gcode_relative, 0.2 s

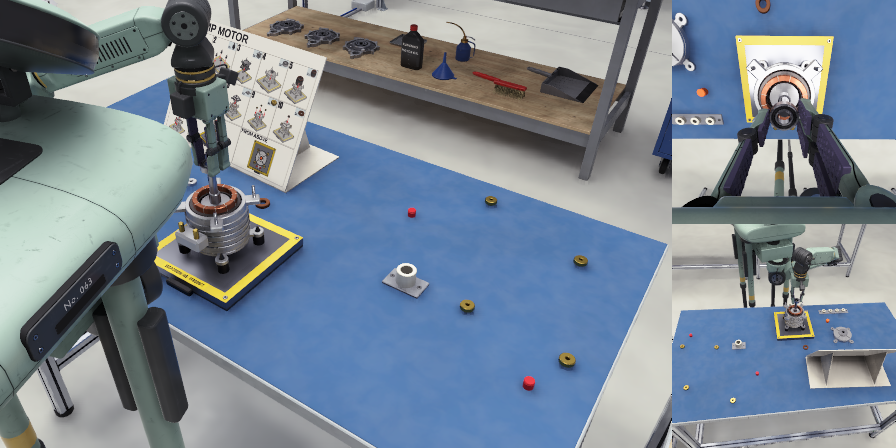R 523 -9 220, 0 0 -100, -30 -96 0, 33. Base. Camera -305 -509 796, 76 25 -61, 31 -95 0

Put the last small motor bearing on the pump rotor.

G91 G1 X-0.1 Y-0.3 Z-4.2 A0.0 B0.0 C0.0 S24.7
